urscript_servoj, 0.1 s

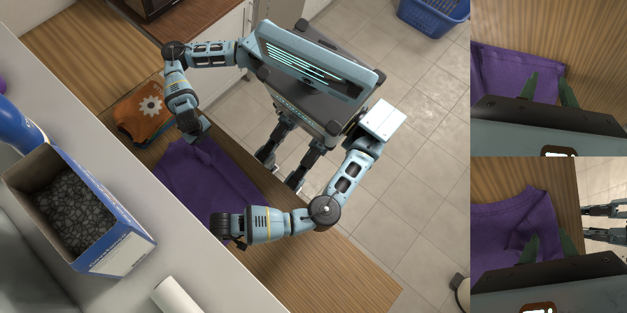R joints 100 54 -77 117 97 -102 -21, 391 -246 949, -24 0 -97, -97 9 24, 40. L joints 115 12 -92 57 92 -89 -51, 625 97 963, 0 0 -100, 99 -11 0, 40. Torso joints 434. Base. Camera 739 241 2134, -29 -26 -92, -69 72 2
servoj([1.7515, 0.9346, -1.3448, 2.0409, 1.6883, -1.7799, -0.3627]) # right
rq_move(162) # right
servoj([2.0018, 0.2151, -1.6018, 1.0026, 1.6033, -1.5573, -0.8939]) # left
rq_move(161) # left
set_torso([0.434])
set_base([0.000, 0.000, 0.0000])

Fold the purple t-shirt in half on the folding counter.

servoj([1.7357, 0.8925, -1.3543, 1.9696, 1.6538, -1.7698, -0.3976]) # right
set_base([0.000, 0.000, -0.0001])
